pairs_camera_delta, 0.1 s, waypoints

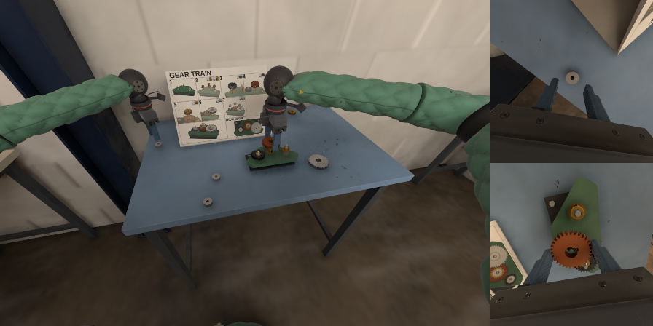R 97 -82 665, 0 73 68, 25 66 -71, 67. L -379 -118 752, 0 73 68, 68 50 -54, 44. Camera 483, 0 -73 -68

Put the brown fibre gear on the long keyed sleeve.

R: position x=+0 y=+2 z=+1 rotation rx=-0.1 ry=+0.2 rz=+0.3 grip=-10 | L: position x=+1 y=+0 z=+0 rotation rx=+0.0 ry=-0.1 rz=+0.0
